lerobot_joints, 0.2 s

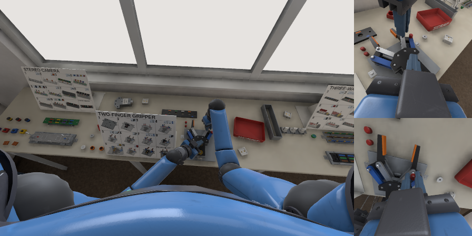R joints -4 13 86 0 -99 -18, 514 -183 84, -1 0 -100, 37 -93 0, 14. L joints -43 -10 94 15 -26 -18, 409 -127 91, 54 -66 -51, -77 -63 0, 0. Torso joints 776. Base. Camera 96 2 886, 52 1 -86, 2 -100 0
{"right_j1.pos": -4.2, "right_j2.pos": 13.1, "right_j3.pos": 85.5, "right_j4.pos": -0.1, "right_j5.pos": -99.0, "right_j6.pos": -17.6, "right_grip.pos": 15, "left_j1.pos": -43.0, "left_j2.pos": -10.0, "left_j3.pos": 93.8, "left_j4.pos": 15.5, "left_j5.pos": -25.7, "left_j6.pos": -17.9, "left_grip.pos": 0, "t1.pos": 776.0, "forward.pos": 0.0, "left.pos": 0.0, "turn_left.pos": 0.0}

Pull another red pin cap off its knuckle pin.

{"right_j1.pos": -4.0, "right_j2.pos": 13.8, "right_j3.pos": 85.3, "right_j4.pos": -0.1, "right_j5.pos": -99.5, "right_j6.pos": -17.4, "right_grip.pos": 10, "left_j1.pos": -42.9, "left_j2.pos": -9.6, "left_j3.pos": 92.6, "left_j4.pos": 15.2, "left_j5.pos": -26.3, "left_j6.pos": -17.8, "left_grip.pos": 0, "t1.pos": 775.5, "forward.pos": 0.1, "left.pos": 0.2, "turn_left.pos": 0.0}
